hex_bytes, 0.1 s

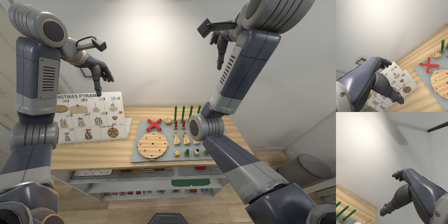R 180 117 454, 13 85 51, -6 -50 86, 96, tips 15 -12 123, 21 106 124, 4 106 125, -13 107 122, -28 104 102. L -262 233 422, 0 100 0, -1 0 -100, 96, tips 15 12 123, 21 -106 124, 4 -106 125, -13 -107 122, -28 -104 102. Base. Camera 621, 0 67 74, 100 0 0

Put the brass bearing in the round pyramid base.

7C086A7FB7B67C67A1000800800800800800800800800800800800800800800800800800800800800800000800800800800800800800800800800800800800800800800800800
